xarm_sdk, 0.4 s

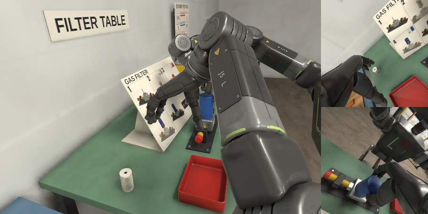R 466 -117 155, 0 1 -100, -100 4 0, 46, tips 16 16 124, 24 78 125, 5 77 125, -10 41 58, -21 40 53. L 479 209 220, 0 0 -100, -100 9 0, 96, tips 15 12 123, 21 -106 124, 4 -106 125, -13 -107 122, -28 -104 102. Base. Camera 337 622 459, 37 -83 -42, -92 -38 -5
right.set_servo_cartesian([466.2, -116.5, 154.6, 180.0, 0.3, -92.3])
right.set_gripper_position(410)
right.move_thumb(15.9, 15.9, 124.5)
right.move_index(23.9, 77.5, 125.3)
right.move_middle(4.8, 77.0, 125.3)
right.move_ring(-9.8, 40.9, 58.2)
right.move_little(-21.2, 39.7, 52.7)
left.set_servo_cartesian([479.2, 209.4, 219.6, 179.9, 0.2, -94.9])
left.set_gripper_position(850)
left.move_thumb(15.0, 12.0, 123.1)
left.move_index(21.1, -105.7, 124.2)
left.move_middle(4.0, -106.2, 125.3)
left.move_ring(-12.5, -106.9, 121.5)
left.move_little(-28.1, -104.4, 102.2)
base.move(0.0, 0.0, 0.0)

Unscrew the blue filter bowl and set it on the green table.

right.set_servo_cartesian([465.4, -116.2, 154.9, 179.9, -0.1, -45.0])
right.set_gripper_position(281)
right.move_thumb(17.6, 57.7, 109.5)
right.move_index(21.8, 55.2, 120.3)
right.move_middle(5.1, 55.4, 118.2)
right.move_ring(-9.8, 42.1, 56.4)
right.move_little(-21.2, 40.7, 52.0)
left.set_servo_cartesian([478.3, 209.7, 219.7, 179.9, 0.2, -94.9])
base.move(0.1, 0.2, 0.0)
